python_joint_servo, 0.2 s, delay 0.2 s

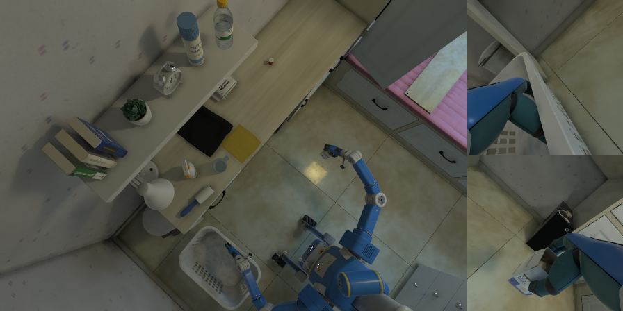R joints 19 83 0 71 85 -68 -10, 546 -638 459, 0 0 -100, 100 -8 0, 56, tips 15 11 125, 21 83 125, 4 83 125. L joints 26 60 -38 90 43 -49 37, 611 359 204, 0 0 -100, -100 -3 0, 96, tips 15 11 123, 21 -104 125, 4 -104 125. Torso joints 18. Base. Camera 871 56 2279, 10 -12 -99, -76 -65 0
right.servo_j([0.324, 1.457, 0.006, 1.234, 1.478, -1.195, -0.177])
right.gripper.move(0.056)
right.move_thumb(0.015, 0.011, 0.125)
right.move_index(0.021, 0.083, 0.125)
right.move_middle(0.004, 0.083, 0.125)
left.servo_j([0.460, 1.052, -0.656, 1.578, 0.757, -0.862, 0.641])
left.gripper.move(0.096)
left.move_thumb(0.015, 0.011, 0.123)
left.move_index(0.021, -0.104, 0.125)
left.move_middle(0.004, -0.104, 0.125)
torso.move(0.018)
base.move(0.000, 0.000, 0.000)

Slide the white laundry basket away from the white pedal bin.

right.gripper.move(0.042)
right.move_thumb(0.015, 0.025, 0.124)
right.move_index(0.022, 0.075, 0.125)
right.move_middle(0.004, 0.078, 0.124)
left.servo_j([0.521, 0.910, -0.719, 1.677, 0.564, -1.028, 0.827])
left.move_thumb(0.015, 0.010, 0.124)
left.move_index(0.023, -0.104, 0.125)
